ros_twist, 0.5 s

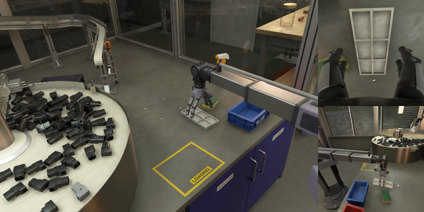R 705 553 55, 0 0 -100, -64 77 0, 126, tips 18 -74 147, 18 74 147, -18 74 147, -18 -74 147. Camera -461 624 830, 84 11 -53, 8 -99 -9

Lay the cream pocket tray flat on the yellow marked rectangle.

twist: {linear: {x: 0.000, y: 0.000, z: -0.021}, angular: {x: 0.00, y: 0.00, z: 0.00}}
gripper: {position: 0.126}
thumb: {thumb_x: 0.000, thumb_y: 0.000, thumb_z: 0.000}
index: {index_x: 0.000, index_y: 0.000, index_z: 0.000}
middle: {middle_x: 0.000, middle_y: 0.000, middle_z: 0.000}
ring: {ring_x: 0.000, ring_y: 0.000, ring_z: 0.000}
